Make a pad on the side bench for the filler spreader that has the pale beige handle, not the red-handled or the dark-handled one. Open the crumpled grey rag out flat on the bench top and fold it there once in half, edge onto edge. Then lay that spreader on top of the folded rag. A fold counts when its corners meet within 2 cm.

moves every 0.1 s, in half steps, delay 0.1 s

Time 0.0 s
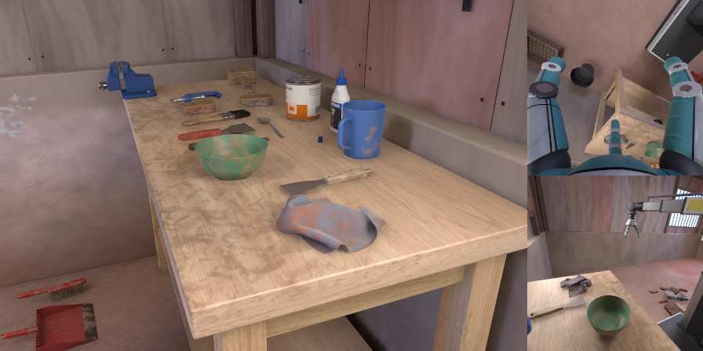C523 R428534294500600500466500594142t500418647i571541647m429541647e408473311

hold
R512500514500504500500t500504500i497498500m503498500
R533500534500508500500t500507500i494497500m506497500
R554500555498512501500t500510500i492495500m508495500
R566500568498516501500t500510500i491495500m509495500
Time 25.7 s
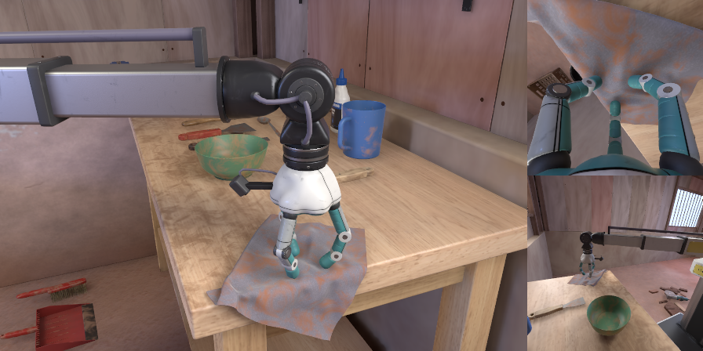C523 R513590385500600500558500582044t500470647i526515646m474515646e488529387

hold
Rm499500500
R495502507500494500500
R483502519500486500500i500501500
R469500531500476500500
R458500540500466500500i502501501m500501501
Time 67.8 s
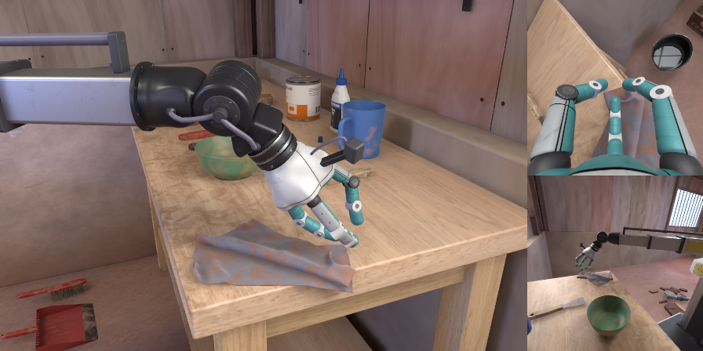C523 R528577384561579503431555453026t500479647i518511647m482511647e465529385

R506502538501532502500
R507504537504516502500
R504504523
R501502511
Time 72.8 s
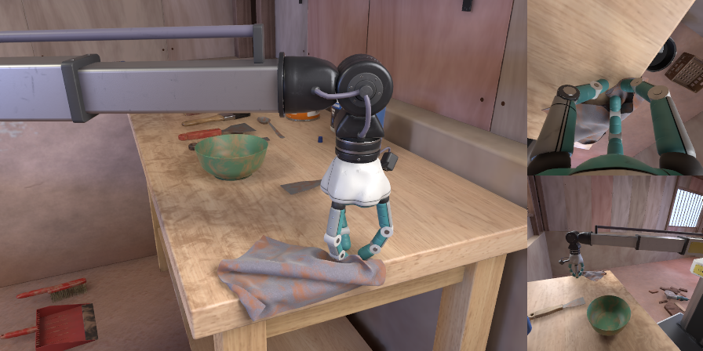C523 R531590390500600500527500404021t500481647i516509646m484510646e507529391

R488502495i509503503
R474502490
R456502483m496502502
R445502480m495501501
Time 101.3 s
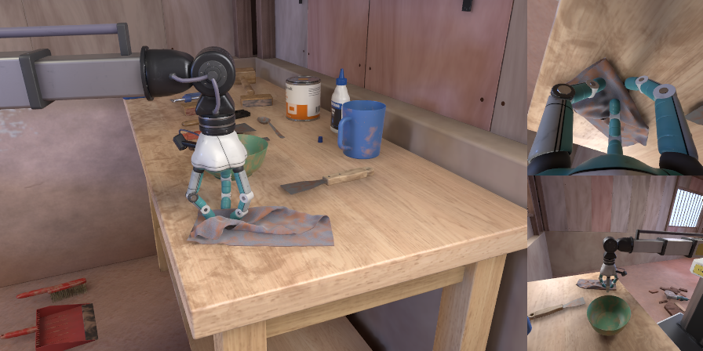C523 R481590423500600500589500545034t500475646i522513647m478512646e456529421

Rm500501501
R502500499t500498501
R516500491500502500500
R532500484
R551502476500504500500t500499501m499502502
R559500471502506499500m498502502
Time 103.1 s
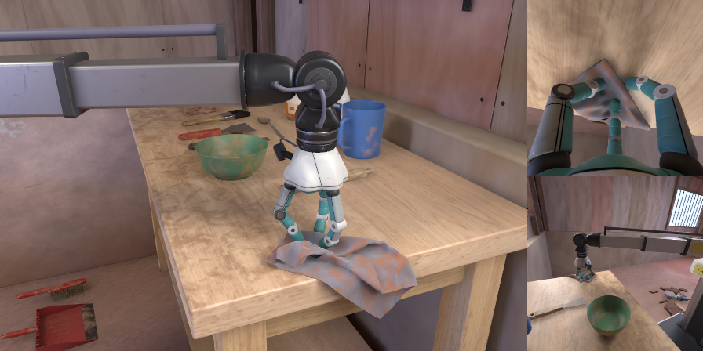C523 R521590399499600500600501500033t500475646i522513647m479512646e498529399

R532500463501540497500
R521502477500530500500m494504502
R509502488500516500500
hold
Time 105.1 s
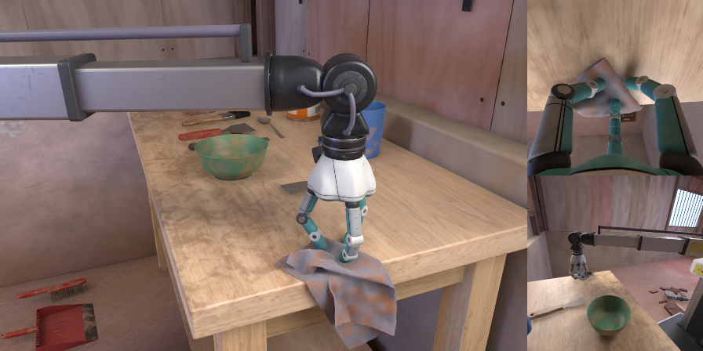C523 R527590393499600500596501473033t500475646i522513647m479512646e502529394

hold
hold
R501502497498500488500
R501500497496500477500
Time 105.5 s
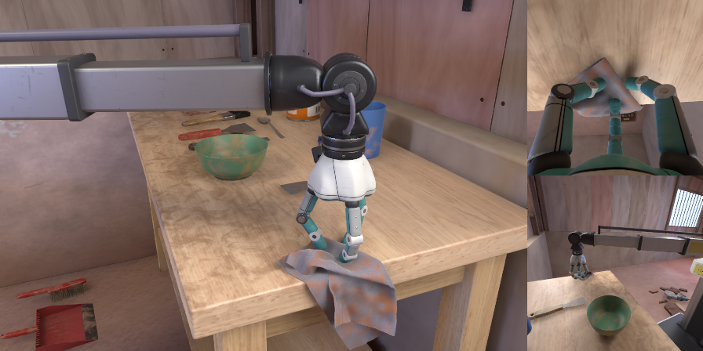C523 R527590393502600499596498473033t500475646i522513647m479512647e501529394

R498496497494500473500t500499501
R499496494493500476500m493505502
R501496490496500484500m495504501
R507498484m500500499
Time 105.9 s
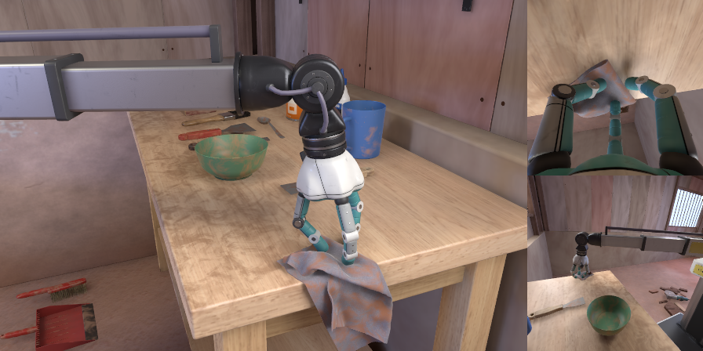C523 R527589392517598495595483474038t500477646i522513647m472517650e491529396

R509500479t500497501m505497497
R507500480m506496497
Rt500496502m505497498
hold
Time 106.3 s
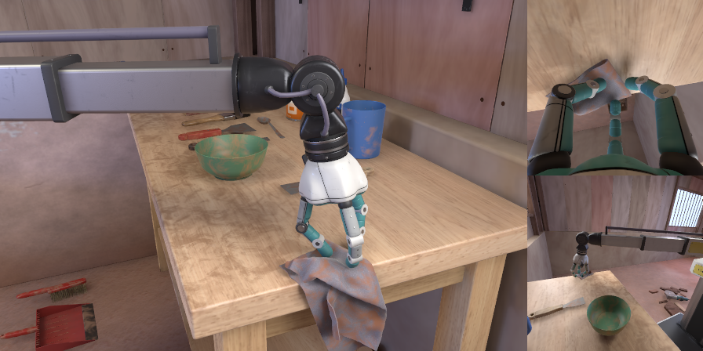C523 R528589388517598495595482473034t500476646i522513647m477514647e492529393

R502500499
Rt500496502m501499500
hold
Rt500495502
hold
hold
Rt500494502
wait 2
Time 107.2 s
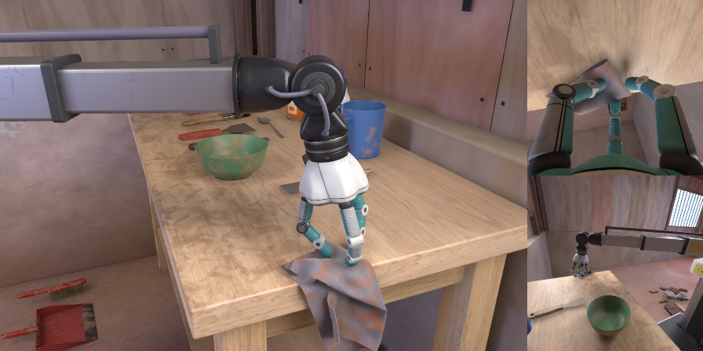C523 R528589388517598495595482474033t500476646i522513647m479513647e493529393

Rt500494502
hold
Rt500493502
hold
R503500494
R506500485
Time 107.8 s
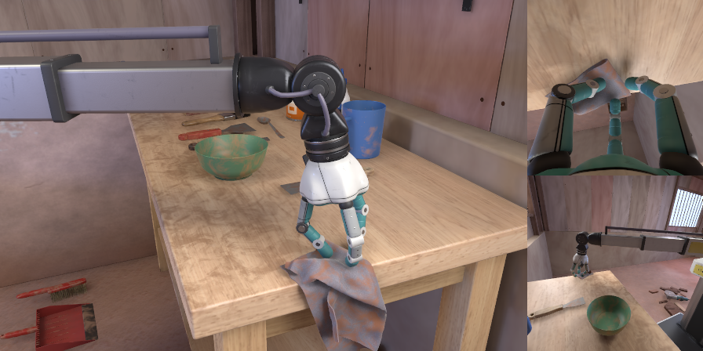C523 R528589388517598495595482474034t500475646i522513647m479513647e493529393

R510500476
R510500474t500494502
R508500477
R506500485
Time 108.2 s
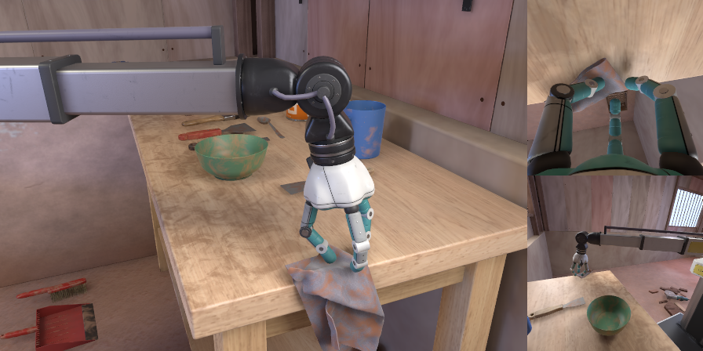C523 R530589384517598495595483473035t500474647i522513647m479513647e494529389

Rt500495502
Rt500496502
hold
hold
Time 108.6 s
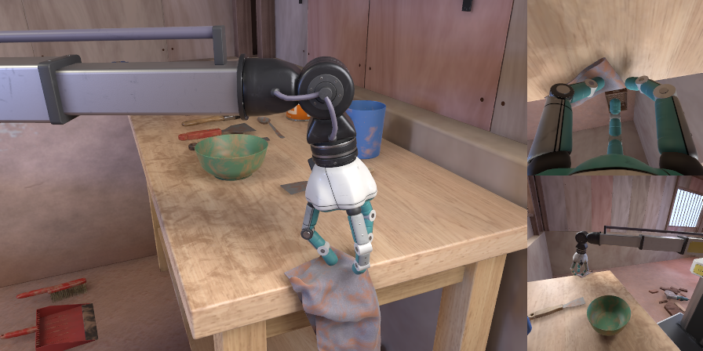C523 R530589384517598495595483473035t500474647i522513647m479513647e494529388

Rt500497502
hold
hold
hold
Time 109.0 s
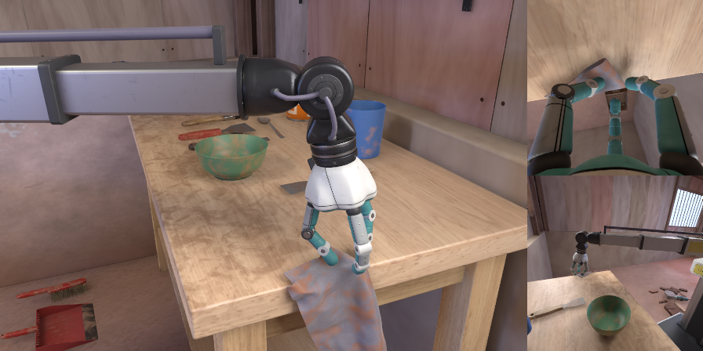C523 R530589383517598495595483473034t500474647i522513647m479513647e494529388

hold
hold
Rt500497501
hold
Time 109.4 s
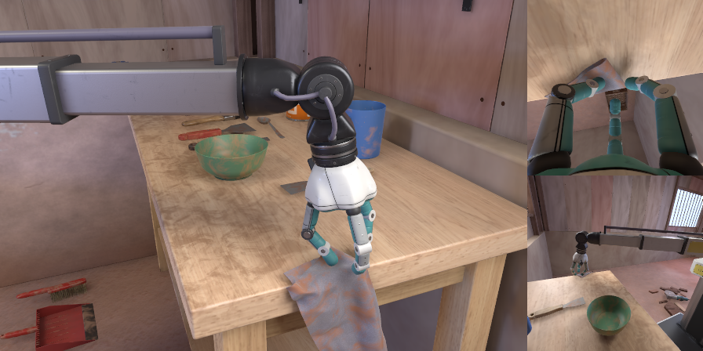C523 R530589383517598495595483473034t500475647i522513647m479513647e494529388

hold
hold
hold
hold
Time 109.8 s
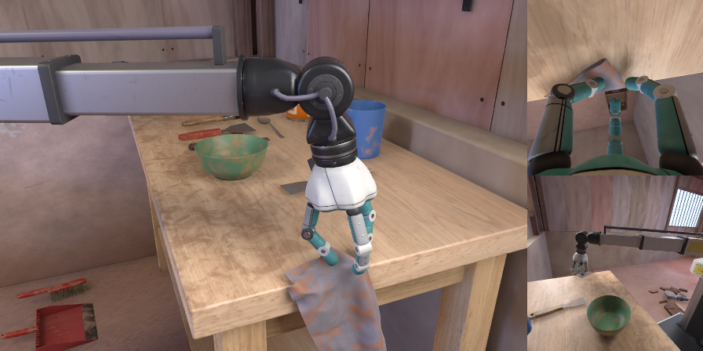C523 R530589383517598495595483473034t500475647i522513647m479513647e494529388

hold
hold
hold
hold
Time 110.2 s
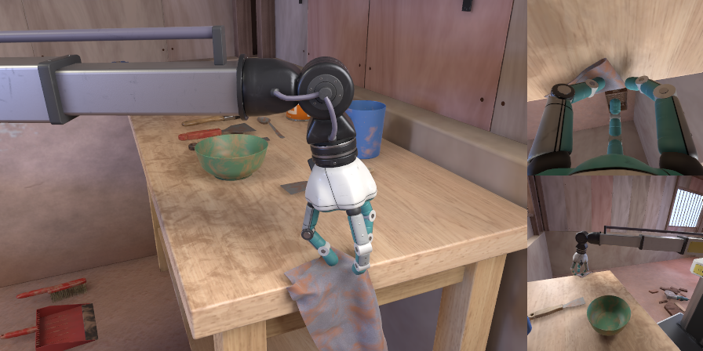C523 R530589383517598495595482473034t500475647i522513647m479513647e494529388

hold
Rt500498501
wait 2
R501502502
R495502516
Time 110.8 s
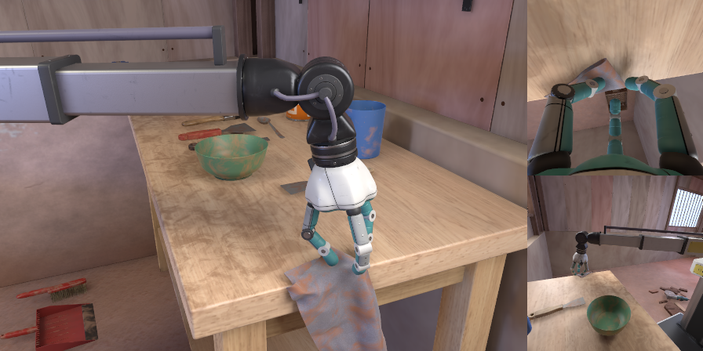C523 R530589383517598495595482473034t500475647i522513647m479513647e494529388

R489500534
R481500552
R474500560t500495502
R470500565t500494502
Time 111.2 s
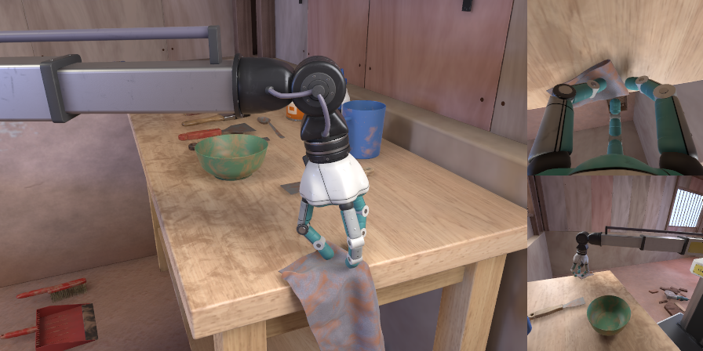C523 R527589391517598495595482474032t500477646i522513647m479513647e490529397

R469500563
R467500564
R466500563t500493502
R465500564
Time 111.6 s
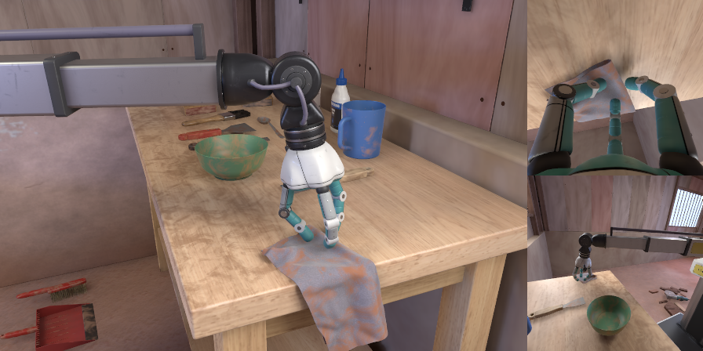C523 R520589404517598495595482474033t500477646i522513647m479513647e483529408

R464500562t500493502
R461500561t500493502
R461500561
R461500561
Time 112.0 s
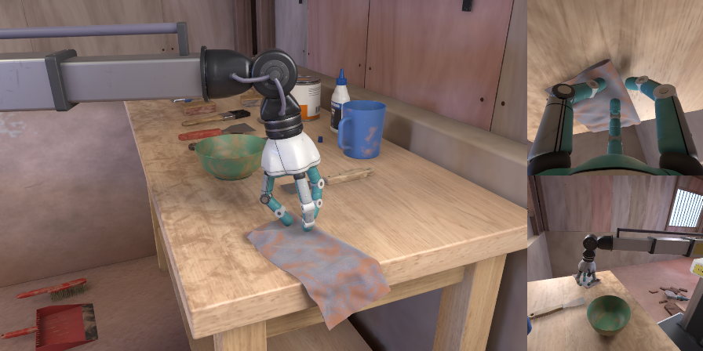C523 R513589416517598495595482474033t500476646i522513647m479513647e476529419

R460500559
R460500559t500493503
R461500557
R469500547
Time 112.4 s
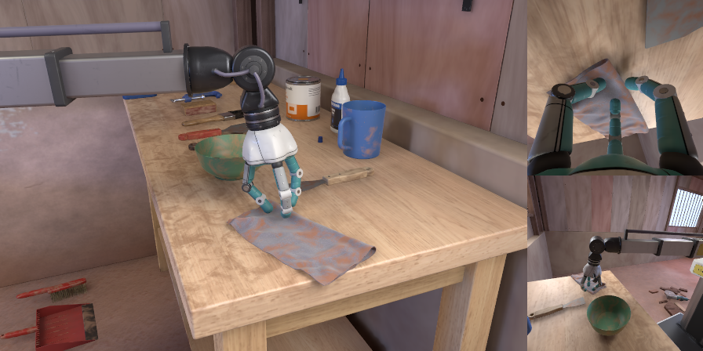C523 R504589429517598495595482474033t500476646i522513647m479513647e468529430

R478500533
R489500518t500492502
R495500507
hold
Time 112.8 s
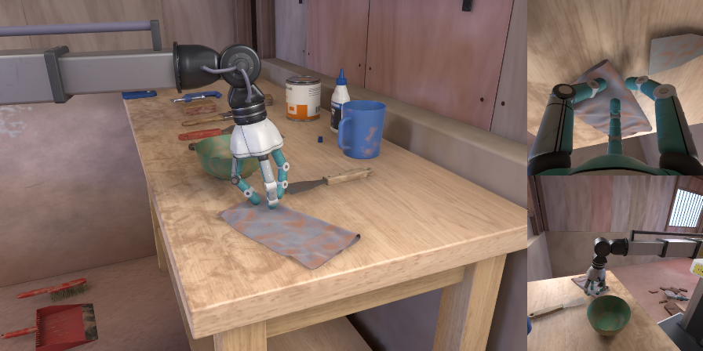C523 R500589434517598495595482474033t500476646i522513647m479513647e465529433

Rt500492503
R501498502500500496500t500490503i502501500m498501500
R500496500496500489500t500485502i505503500m495503500
R498490501494502481500t500482502i506504500m493504500
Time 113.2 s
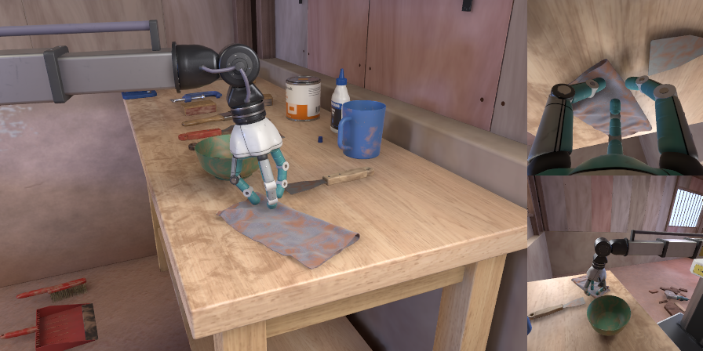C523 R501589434520598494594479474037t500474646i524514647m477514647e463529434

R497484502490506474500t500482501i505503500
R497478502486512467500t500486501
R498472505483522466500
R501468506485532469500t500498500
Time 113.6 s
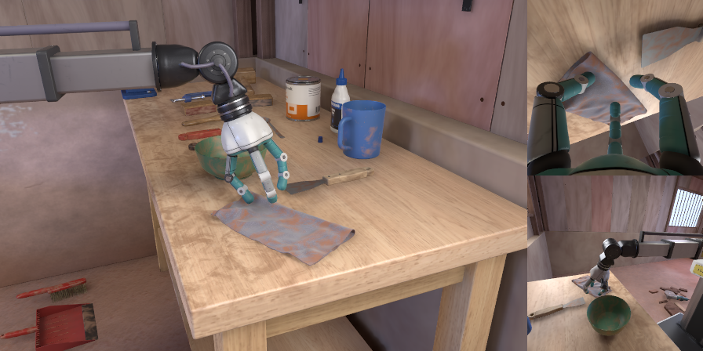C523 R501585434538591482585458468057t500456647i528517647m472517647e452529440

R513468507485540474500t500507500
R526470509484544477500t500510499
R542474513486546480500t500509499
R554476515491544480500
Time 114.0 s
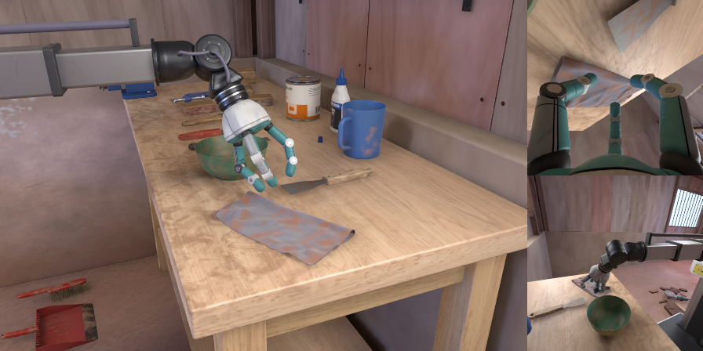C523 R506578436544581460564441450051t500465647i528517647m471517647e455529453

R555482512497534483500
R544490512502522487500
R524496505
hold
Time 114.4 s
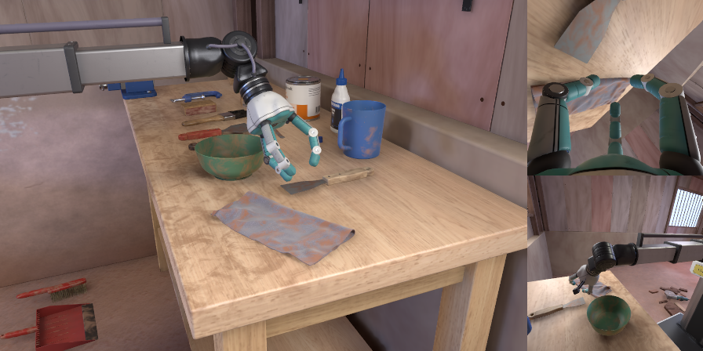C523 R515576438543576452548436441050t500467646i528517647m471517647e464529459

hold
R500500500
R504500502502500499500t500498500i502501500m498501500
R513500511509502492500t500495500i505503500m495503500
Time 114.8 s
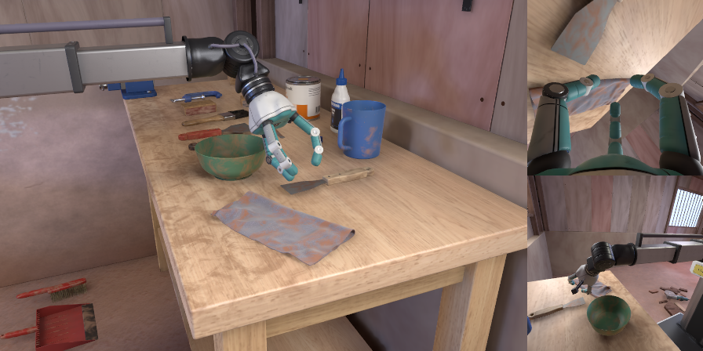C523 R515576438543577452548436440051t500466646i529517647m471517647e465529459

R526502522517502486500t500494500i506503500m494503500
R539504533526502481500
R548504540534504479500m498501500
R551504542537506479500
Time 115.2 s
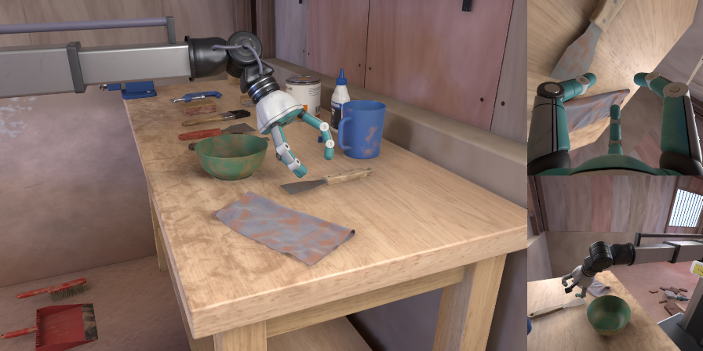C523 R523577445552578465538442428063t500461646i534520647m466520647e467529458

R552504544539504483500
R555504545539504487500
R554504543534506490500
R546502536520504495500
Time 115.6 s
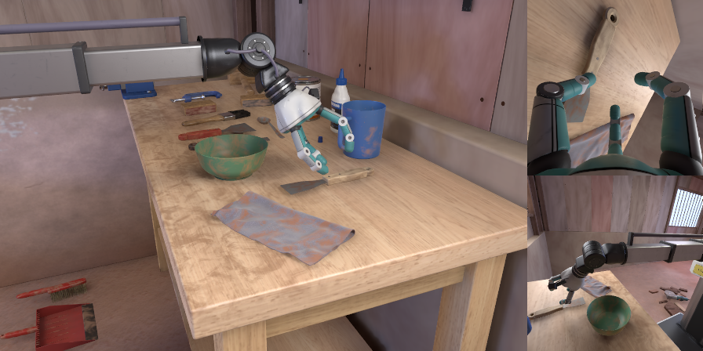C523 R535577454559579483530460414063t500460646i535520647m466520647e474529457

R534502527509502500500
R518500515
R506500506
hold
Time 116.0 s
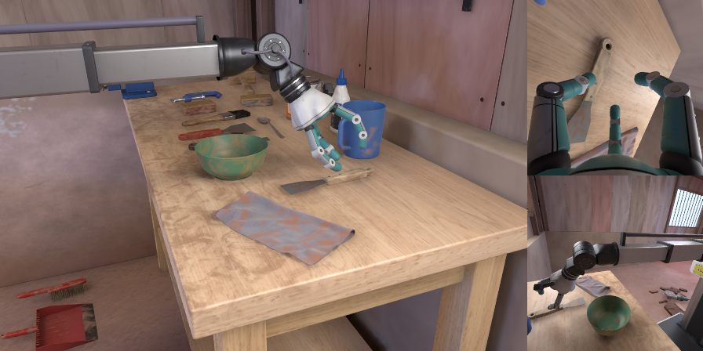C523 R539578458559580486529463412063t500460646i535520647m466520647e479529459

hold
R500510500502500508500
R502518499504500516500
R502526499506500522500
R502528499506500527500
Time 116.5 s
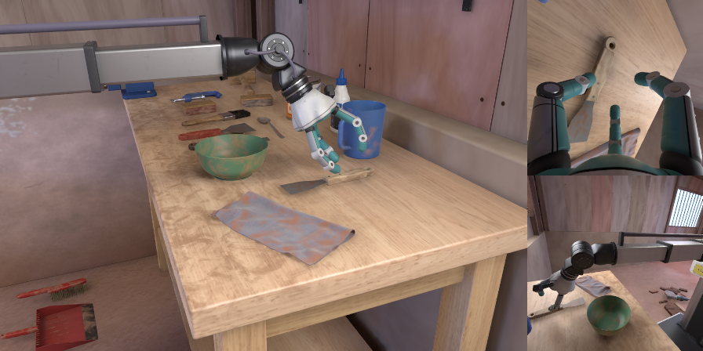C523 R539580458553584487532467411063t500460646i535520647m466520647e483529458

R502528499507500528500
R503526501507500528500
R503522501507500528500
R502518499507500528500
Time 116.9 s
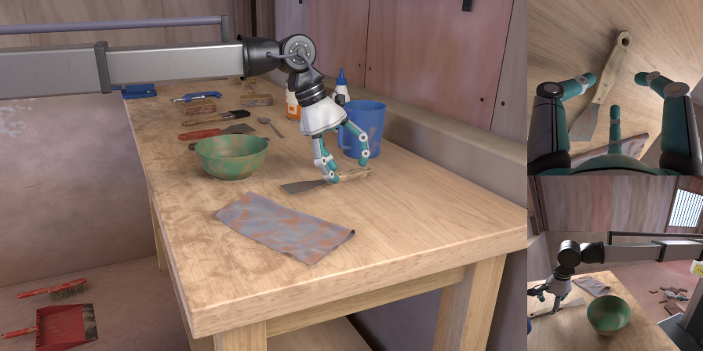C523 R539586459535593492537478410063t500460646i535520647m466520647e495529456

R502516499507500528500
R502512499507500528500
R503510501507500528500
R502506499507500528500
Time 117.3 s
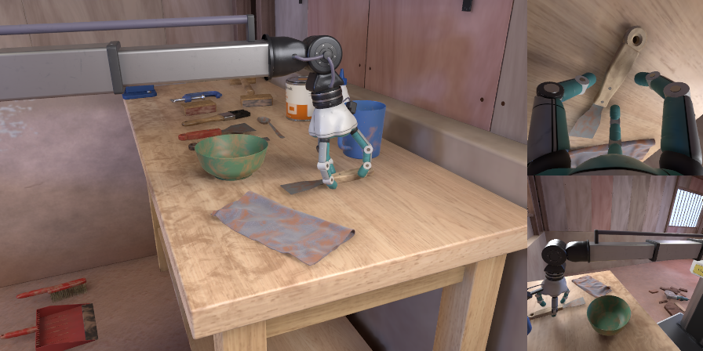C523 R539589459515599497540491409063t500461646i535520647m466520647e507529454

R502504499506500522500t500498501
R502502499504500516500
hold
hold
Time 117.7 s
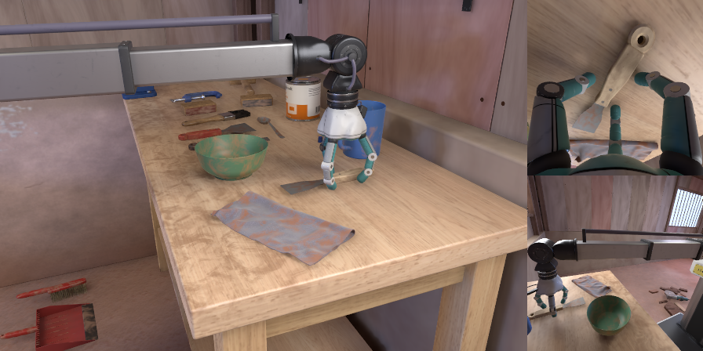C523 R539590459500600500541500409064t500459647i535520647m466520647e514529452

R498500501t500501500
hold
hold
R500502500
R500504500
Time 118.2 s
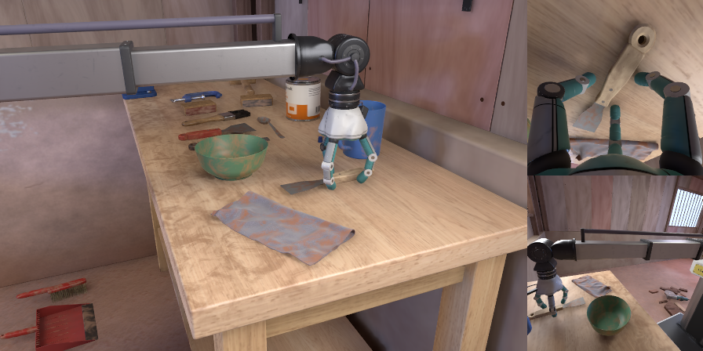C523 R539590459500600500541500409063t500460647i535520647m466520647e514529452

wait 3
Rt500504500i497499500m502498500
Rt500505500i496498500m504498500
hold
Rt500506499i496498500
Rt500506499i496498500m503497500
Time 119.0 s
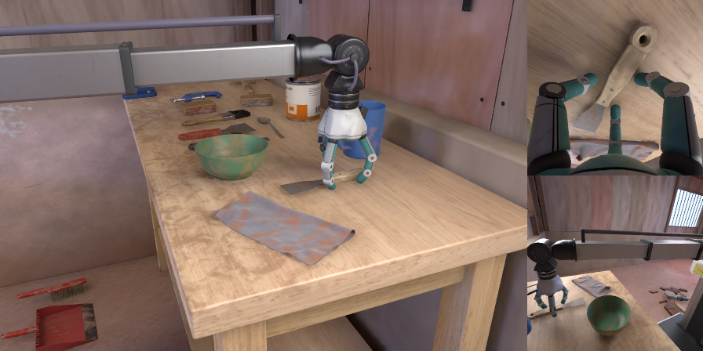C523 R538590459500600500541500409060t500463647i534519646m467520646e514529452

Rt500505500i496498500m504497500
Rt500504500
R501502502501500502500t500504500i496498500
R503502501t500504500i496498500m504498500
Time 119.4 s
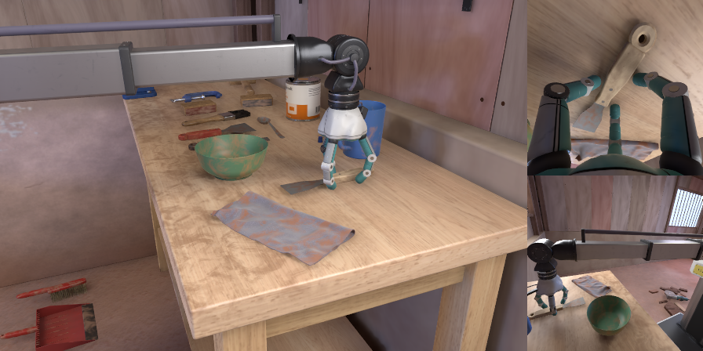C523 R538590459501600500541500409053t500469646i532518646m469518646e514529453

Rt500504500
Rt500504500m504498500
Rt500504500i496498500
Rt500505500m503498500
